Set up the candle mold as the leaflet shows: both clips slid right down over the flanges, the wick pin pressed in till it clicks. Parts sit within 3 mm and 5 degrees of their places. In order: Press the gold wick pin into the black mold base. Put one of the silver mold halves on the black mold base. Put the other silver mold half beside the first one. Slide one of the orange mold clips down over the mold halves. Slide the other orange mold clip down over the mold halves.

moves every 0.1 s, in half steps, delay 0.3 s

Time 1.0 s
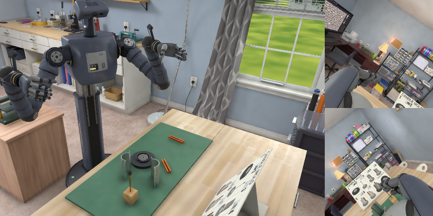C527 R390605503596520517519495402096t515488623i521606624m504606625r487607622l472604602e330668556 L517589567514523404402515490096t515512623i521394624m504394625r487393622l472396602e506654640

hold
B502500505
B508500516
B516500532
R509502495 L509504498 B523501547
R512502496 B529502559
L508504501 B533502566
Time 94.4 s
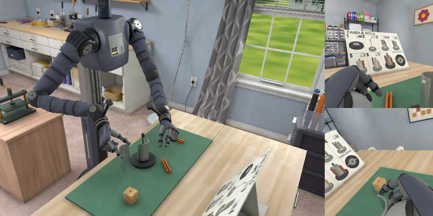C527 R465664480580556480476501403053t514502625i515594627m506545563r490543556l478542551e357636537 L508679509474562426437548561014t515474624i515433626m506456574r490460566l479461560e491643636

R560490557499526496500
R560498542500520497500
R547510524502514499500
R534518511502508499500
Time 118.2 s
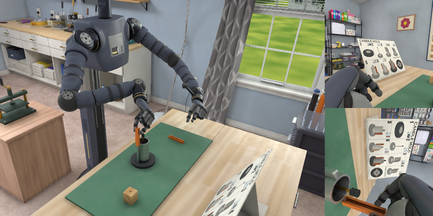C527 R480648491459557429588502452004t517534623i515561626m507545564r490542557l478542552e405624507 L542665544453559434453546575014t515474624i515433626m506456574r490460566l479461560e524625662

R502500499500506500500
R504502499500514500500
R504502499500514500500
hold
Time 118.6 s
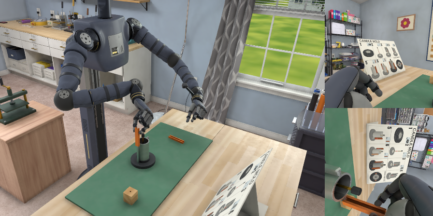C527 R480648490464557427590502457004t517533623i515561626m507545564r490542557l478542552e401622506 L542665544454559434453546575014t515474624i515433626m506456574r490460566l479461560e524625662

R498500501500496500500e495490494
R497500502500492500500
R497500500
R500502500
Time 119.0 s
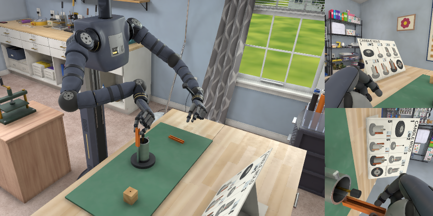C527 R480649490458557429587502451004t517533623i515561626m507545564r490542557l478542552e405624507 L542665544453559434453546575014t515474624i515433626m506456574r490460566l479461560e524625662

hold
hold
hold
hold
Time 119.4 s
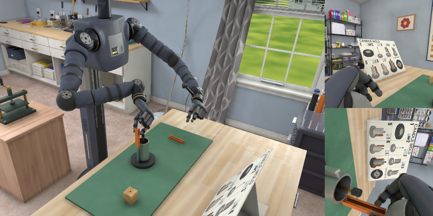C527 R480649490460557428588502453004t517533623i515561626m507545564r490542557l478542552e404623506 L542665544454559434453546575014t515474624i515433626m506456574r490460566l479461560e524625662

R500512500503500500500t500504499i501494499r500500501l501499500
R500524500508500497500i501495499m500500501
R498528497517502492500t499503499r500500502l501499501
R496528495526504487500m500499502
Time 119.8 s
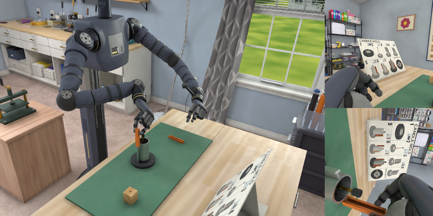C527 R480649490461557428588502453004t517533623i515561626m507545564r490542557l478542552e404623506 L542665544454559434453546575014t515474624i515433626m506456574r490460566l479461560e524625662

R495528494536506484500i500496498l500500501
R495526494542506482500i500496499m500500502r500499501l500500501
R497524492545504480500
R497524492545504480500
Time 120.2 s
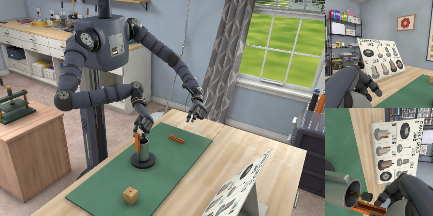C527 R480656490463570439588504452005t516533624i516561626m507544566r490542559l479541553e401623506 L542665544453559434453546575014t515474624i515433626m506456574r490460566l479461560e524625662

R497522492545504480500r500500501
R497522492544504481500t501504499i501495498
R497522492542502482500t501505499i501494498m500500499r500501499
R498522494540502484500t500503500i500497499r500500499
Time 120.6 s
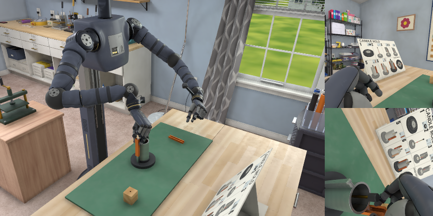C527 R480663490473591467587508451004t516533623i515561626m507544567r490541559l478541554e393621506 L542665544453559434453546575014t515474624i515433626m506456574r490460566l479461560e524625662

R498522494535502486500m499500500
R499522496527502489500r500500501
R499520498515500493500m500500501
R500516500508500497500
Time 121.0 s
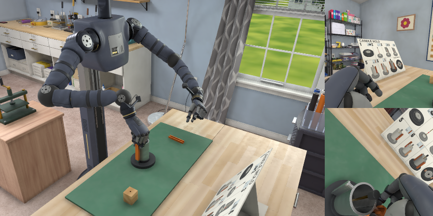C527 R480668489485599497587512452004t516533624i516560625m507544566r490542559l478541554e386618505 L542665544454559434453546575014t515474624i515433626m506456574r490460566l479461560e524625662

R500510500
hold
hold
hold
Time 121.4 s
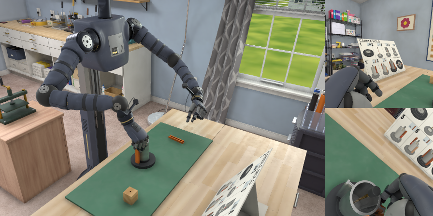C527 R480672489489599508587513453005t516532624i515561626m507544567r490542560l478541554e384618506 L542665544454559434453546575014t515474624i515433626m506456574r490460566l479461560e524625662

Rt500502499i500498499
Rt500499500i500499500
Rt500498500i500502500
Rt500497500i500503500
Rt500496500i499504500
Rt500493500i499508500m500500502r500499501l500500501
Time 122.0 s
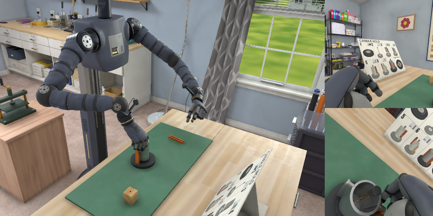C527 R480672489489599508587513453006t516531624i515561626m507544567r490542560l478541554e384618506 L542665544454559434453546575014t515474624i515433626m506456574r490460566l479461560e524625662

Rt500493500i500509500m500499503r500500502l501499503
Rm500498504r500500502l500499504
Rt499497500i500503500m500499504r500500502l501498503
Rm499500504r500500502l500499502
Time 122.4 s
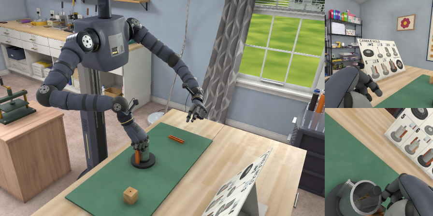C527 R480672489489599508587513453013t516527624i515565626m507544568r490542560l478541554e384618506 L542665544454559434453546575014t515474624i515433626m506456574r490460566l479461560e524625662

Rr500500502l500500502
Rr500500502
R500490500
R498472501r500499501
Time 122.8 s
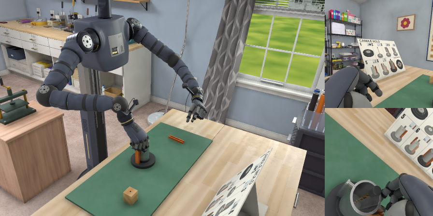C527 R480672489489599508587513453020t515522624i515572626m507543573r490541563l479539558e384618506 L542665544454559434453546575014t515474624i515433626m506456574r490460566l479461560e524625662

R498454501r500499501
R501442502499498498500
R502434503496492498500
R502428509490486497500
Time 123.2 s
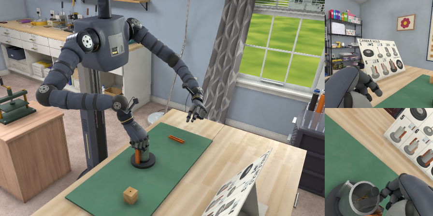C527 R480669489489599508587513453021t515521624i515572626m506543574r490541565l478539560e383617505 L542665544454559434453546575014t515474624i515433626m506456574r490460566l479461560e524625662

R508430519484478492500
R518440536477468490500
R529456556473462488500
R539476576471458489500
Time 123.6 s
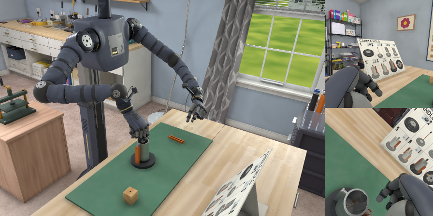C527 R480655490491599504590510457021t515521624i515572626m506543574r490540566l478539560e382611503 L542665544454559434453546575014t515474624i515433626m506456574r490460566l479461560e524625662

R547494590470456488500
R551502595469456486500
R548508594469456486500
R546518591470454485500
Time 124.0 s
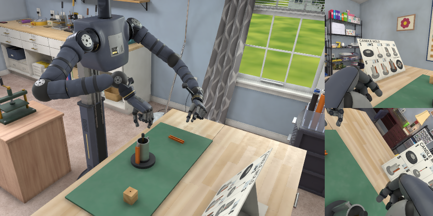C527 R486646501501599483598496483021t515521624i515572626m506543574r490540566l478539560e383611502 L542665544454559434453546575014t515474624i515433626m506456574r490460566l479461560e524625662

R542534586470454485500
R539550582470456488500
R535566577470456488500
R534578573469456486500
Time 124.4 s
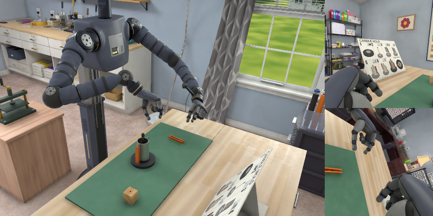C527 R498647520520591464597486518021t515521624i515572626m506543574r490540566l478539560e391620506 L542665544454559434453546575014t515474624i515433626m506456574r490460566l479461560e524625662

R529582566470456485500
R527580560472456487500
R524576553473460488500
R522566544477466490500
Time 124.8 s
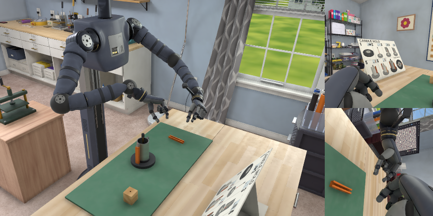C527 R507660537542578454584486552021t515521624i515572626m506543574r490540566l478539560e395630512 L542665544454559434453546575014t515474624i515433626m506456574r490460566l479461560e524625662

R515546529484476492500
R507520512
hold
hold
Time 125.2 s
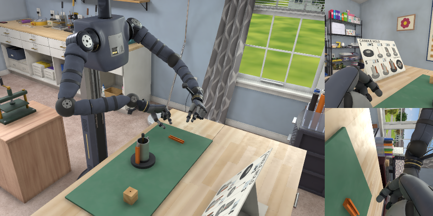C527 R513676549562564455564493577021t515521624i515572626m506543574r490540566l478539560e398636517 L542665544454559434453546575014t515474624i515433626m506456574r490460566l479461560e524625662

hold
R500500500
R502504499
R505522493
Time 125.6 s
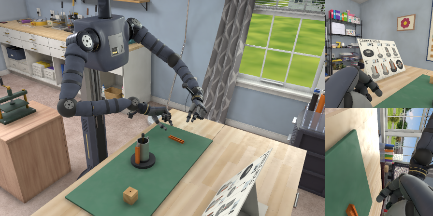C527 R514678550565562456560494580021t515521624i515572626m506543574r490540566l478539560e398637518 L542665544454559434453546575014t515474624i515433626m506456574r490460566l479461560e524625662

R509540488
R512546486
R510546487500498500500
R507540489
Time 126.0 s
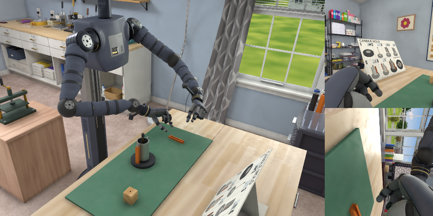C527 R515682549565562456560494580021t515521624i515572626m506543574r490540566l478539560e399638518 L542665544454559434453546575014t515474624i515433626m506456574r490460566l479461560e524625662

R507530492
R503516495
hold
R500502500t502500500
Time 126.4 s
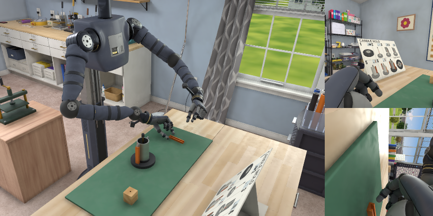C527 R517691547565562456559494580021t515521624i515572626m506543574r490540566l478539560e400640520 L542665544454559434453546575014t515474624i515433626m506456574r490460566l479461560e524625662

hold
Rt502504500i500495500
R501506502502502499500t502512500i501487500
R504510502i501487500
Rt503512500i500493499
Rt503504500i501493499
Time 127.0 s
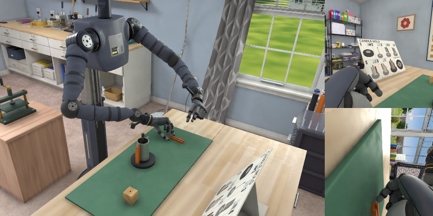C527 R517692546565562456559494580020t513522624i515572626m506543574r490540566l478539560e401640521 L542665544454559434453546575014t515474624i515433626m506456574r490460566l479461560e524625662

Rt503504500
Rt503503499i501494499
Rt504509497i502489496m500500498r500500498l501500498
R499506496t504515495i503484494m500500497r500500497
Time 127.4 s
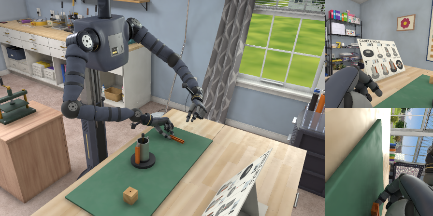C527 R518692547566561456560493580005t512532624i515563626m506543574r490540566l478539560e401642522 L542665544454559434453547575014t515474624i515433626m506456574r490460566l479461560e524625662

R499496496i503483494l501500497
R498482497t504515495m500500497r500500497
R500464497t503512496i502487495m500500497r500500497l501500497
R500456500t502508498i501492498m500500497
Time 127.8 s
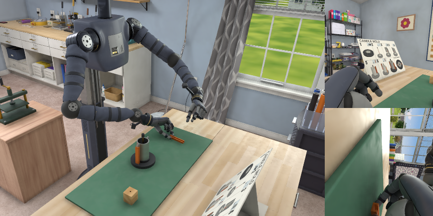C527 R518692547566561456560493580003t513534624i515560625m506544573r490540564l479539558e401642522 L542665544454559434453547575014t515474624i515433626m506456574r490460566l479461560e524625662

R500462500t501506498i501493498m500500497r500500497l500500498
R500472500m500500497l500500498
R500484500m500500497r500501498
Rm500500497l500501498
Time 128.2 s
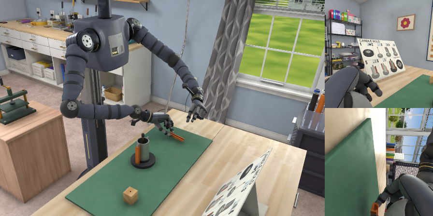C527 R518686546565561456560493580003t514533624i516560625m506544569r490540561l479539555e401639519 L542665544453559434453546575014t515474624i515433626m506456574r490460566l479461560e524625662

hold
Rr499501499
R499498498503502500500
R494482489514508505500
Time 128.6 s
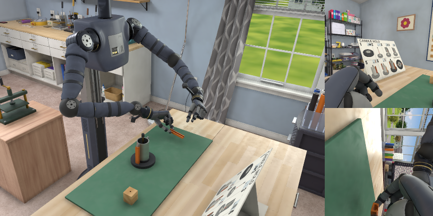C527 R518682546565562456560493580004t514533624i516560626m506544566r491541558l479540553e401637517 L542665544454559434453546575014t515474624i515433626m506456574r490460566l479461560e524625662

R488466479526516507500
R485452471536524510500
R480448465543528512500e484464470
R479442460545530513500
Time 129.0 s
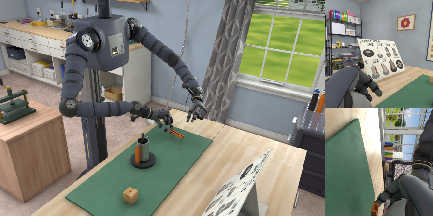C527 R517681545563564457562491578004t514533624i516560626m506544565r490541558l479540552e400636516 L542665544454559434453546575014t515474624i515433626m506456574r490460566l479461560e524625662

R480440458547532514500
R478442462547534514500
R477444464545536513500t500507499m500501500r500501500l500501500
R475446461547536511500
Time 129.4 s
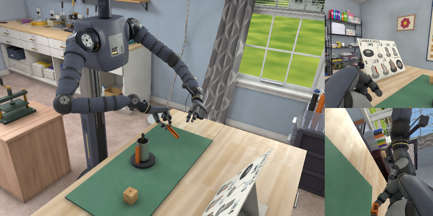C527 R513670538550581468577476559004t514533624i516560626m506544565r490541558l479540552e397629510 L542665544453559434453546575014t515474624i515433626m506456574r490460566l479461560e524625662

R473450455546536510500
R472454451544538511500
R471460447544538511500
R468466446543538510500
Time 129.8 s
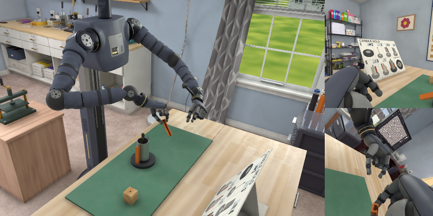C527 R507658531535593488591469526004t513532624i516560626m506545565r490542558l478541552e392621506 L542665544453559434453546575014t515474624i515433626m506456574r490460566l479461560e524625662

R465468446543540510500
R466468443543540510500
R466470443542540508500
R469474448538538506500
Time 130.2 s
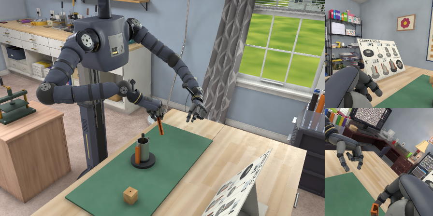C527 R500650520528595511596474488005t513533624i516560626m506545565r490542558l478541552e384613503 L542665544453559434453546575014t515474624i515433626m506456574r490460566l479461560e524625662

R471482454532534505500
R478496466527526505500
R484508480518518504500
R491508489
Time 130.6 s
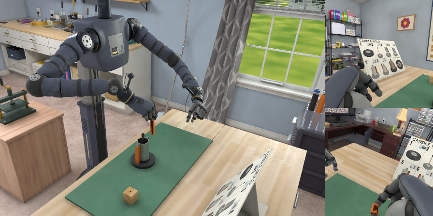C527 R493643509529590532588488454005t513533624i516560626m506545565r490542558l478541552e377604502 L542665544453559434453546575014t515474624i515433626m506456574r490460566l479461560e524625662

hold
R500502500500500500500
hold
hold
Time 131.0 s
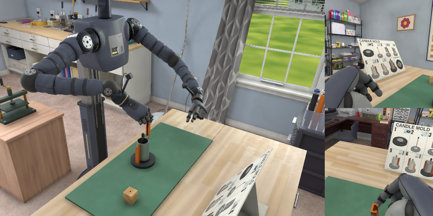C527 R489643504532586541581498441005t513533624i516560626m506545565r490542558l478541552e373599502 L542665544454559434453546575014t515474624i515433626m506456574r490460566l479461560e524625662

R498502501504500502500
R500504503508500501500
R501506502511500501500
R501508502510500503500
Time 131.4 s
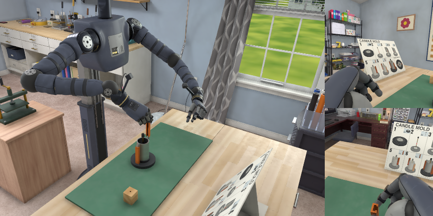C527 R489643504532586541581498441005t513533624i516560626m506545565r490542558l478541552e373599502 L542665544454559434453546575014t515474624i515433626m506456574r490460566l479461560e524625662

hold
R498502501
hold
hold
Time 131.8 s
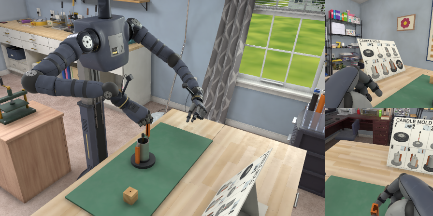C527 R489645505531583547581503441005t513533624i516560626m506545565r490542558l478541552e374601502 L542665544454559434453546575014t515474624i515433626m506456574r490460566l479461560e524625662

R499500498502500499500
hold
R500502500502500499500
R500504500502500499500
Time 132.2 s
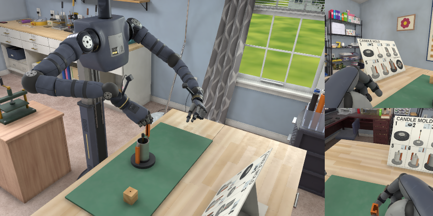C527 R489645505531583547581504441005t513533624i516560626m506545565r490542558l478541552e374601502 L542665544454559434453546575014t515474624i515433626m506456574r490460566l479461560e524625662

R500506500502498499500
R500506500502496499500
R500504500502494499500
R500506500502494499500t501508498
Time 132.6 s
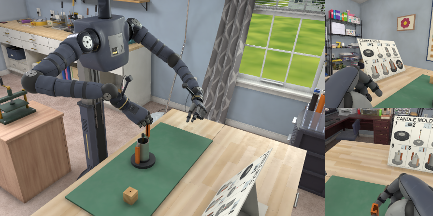C527 R489645504532582548581503441005t513533624i516560626m506545565r490542558l478541552e374601502 L542665544454559434453546575014t515474624i515433626m506456574r490460566l479461560e524625662

R500506500502504499500t501510497i501491497m500500499r500501499l500500499
R498508501501512502500t501512496i501489496
R498508501501508502500t501513496i502488496m500500498r500501498
R500510500500500500500t501514495i502487495
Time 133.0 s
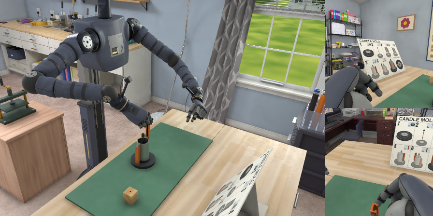C527 R489646504531581550583503444004t513533624i516560625m506545565r490542558l478541552e374602502 L542665544454559434453546575014t515474624i515433626m506456574r490460566l479461560e524625662

Rt501516495i502485495
R500510500501498502500
Rt501515495i502486495
hold
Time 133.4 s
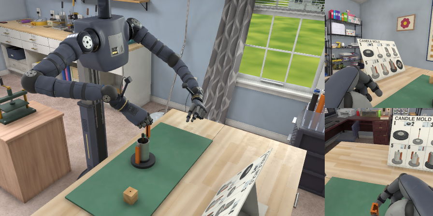C527 R489646504534581549580503440004t513533624i516559625m506545563r490543556l478541551e373601502 L542665544454559434453547575014t515474624i515433626m506456574r490460566l479461560e524625662

R500508500
R500506500
R497504500
R497504500498500501500
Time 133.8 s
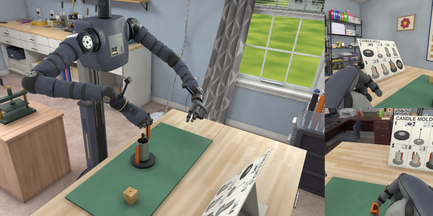C527 R489646504533580550581503441004t513533624i516559625m506545563r490543556l478541551e374601502 L542665544454559434453547575014t515474624i515433626m506456574r490460566l479461560e524625662

R498504501
R500504503498500501500
hold
hold
R500502500501500502500
